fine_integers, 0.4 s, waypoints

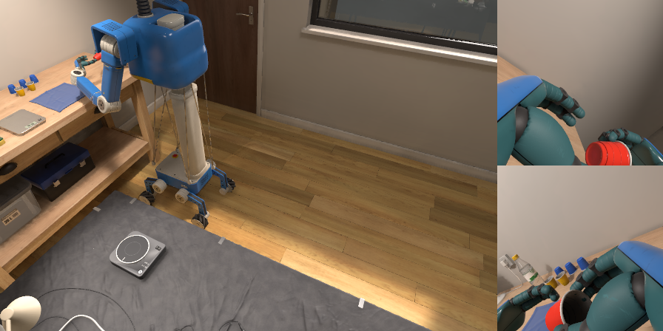R 571 -50 312, 0 97 -23, 100 0 0, 39, tips 15 17 124, 21 70 126, 4 73 126. L 569 32 310, -1 -100 0, -100 1 0, 70, tips 15 -5 125, 21 -89 125, 4 -90 126. Base. Camera -1186 1266 1169, 33 -65 -68, -89 -45 0
57050,-5044,31238,-13712,-13801,-10939,3926,1527,1719,12446,2125,7023,12555,407,7266,12555,56894,3184,31045,12087,-12106,12006,6982,1529,-450,12474,2137,-8912,12540,416,-8953,12562,0,0,0

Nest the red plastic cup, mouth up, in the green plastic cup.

57375,-8703,29895,-16797,-17289,-7889,2453,1526,2203,12363,2105,6844,12494,417,7035,12507,55264,10806,31449,12677,-13390,11087,6996,1537,-461,12477,2133,-8934,12539,421,-8975,12564,14,17,-4
